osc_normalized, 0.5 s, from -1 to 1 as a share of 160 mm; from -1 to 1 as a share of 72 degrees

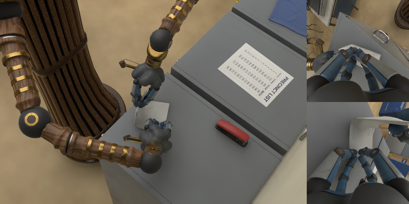R 736 -111 24, -38 65 -66, 37 76 54, 12, tips 0 -16 178, 15 0 179, 0 16 179, -16 0 178. L 622 -105 98, 8 -51 -85, -97 16 -19, 0, tips 0 6 182, 12 -1 182, -2 -11 182, -15 -3 181. Camera 1063 -601 1362, -28 37 -89, 76 65 4

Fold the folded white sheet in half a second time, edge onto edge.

[0.000, 0.003, 0.001, 0.000, 0.000, 0.000, 0.79, 0.000, 0.000, 0.000, 0.000, 0.000, 0.000, 0.000, 0.000, 0.000, 0.005, 0.003, 0.007, 0.078, 0.049, 0.016, -0.067, 0.111, -0.006, 1.00, 0.000, 0.000, 0.000, 0.002, 0.001, 0.006, 0.000, 0.000, 0.000, 0.000, 0.000, 0.000]
